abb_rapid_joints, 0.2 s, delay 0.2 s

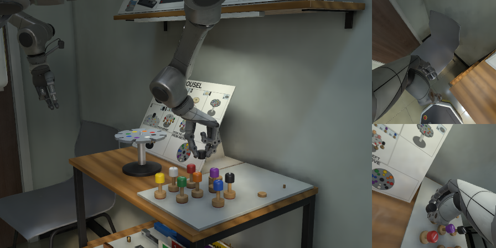R joints 87 42 -113 98 -137 57 -66, 622 -164 894, 1 0 -100, 97 -24 1, 19, tips 16 33 134, 26 69 136, 7 67 135, -11 44 68. L joints 67 100 -92 131 -111 58 -43, 392 374 1000, 9 -50 -86, -20 -86 47, 49, tips 13 -18 134, 26 -84 136, 7 -84 136, -11 -43 72. Torso joints 826. Base. Camera -112 -1048 1238, 59 77 -22, 79 -61 -1
T_ROB_R: MoveAbsJ [87.4,42.2,-112.7,97.9,-136.5,57.2,-66.0], vmax, fine, tool0;
T_ROB_R: g_MoveTo 18.7;
T_ROB_R: Set_thumb [15.7,33.0,133.6];
T_ROB_R: Set_index [26.2,69.1,135.9];
T_ROB_R: Set_middle [6.7,66.8,134.8];
T_ROB_R: Set_ring [-10.8,43.6,67.5];
T_ROB_L: MoveAbsJ [67.3,100.0,-92.5,130.6,-111.5,58.5,-43.5], vmax, fine, tool0;
T_ROB_L: g_MoveTo 49.1;
T_ROB_L: Set_thumb [13.3,-18.4,134.3];
T_ROB_L: Set_index [25.6,-83.8,135.6];
T_ROB_L: Set_middle [6.6,-83.6,135.6];
T_ROB_L: Set_ring [-10.8,-43.4,71.7];
Set_torso [825.8];
Set_base [0.0,0.0,0.0];

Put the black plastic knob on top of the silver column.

T_ROB_R: MoveAbsJ [92.5,42.5,-114.4,102.8,-137.4,49.4,-74.3], vmax, fine, tool0;
T_ROB_R: g_MoveTo 3.3;
T_ROB_R: Set_thumb [16.7,51.2,127.6];
T_ROB_R: Set_index [23.4,56.9,131.8];
T_ROB_R: Set_middle [6.1,59.4,131.6];
T_ROB_R: Set_ring [-10.7,44.6,62.6];
T_ROB_L: MoveAbsJ [67.2,99.9,-92.5,130.5,-111.6,58.5,-43.3], vmax, fine, tool0;
T_ROB_L: g_MoveTo 49.0;
T_ROB_L: Set_thumb [13.2,-18.5,134.1];
T_ROB_L: Set_index [26.1,-83.8,135.3];
T_ROB_L: Set_middle [6.6,-83.7,135.6];
T_ROB_L: Set_ring [-10.9,-43.8,71.5];
Set_torso [826.9];
Set_base [0.0,0.2,0.0];
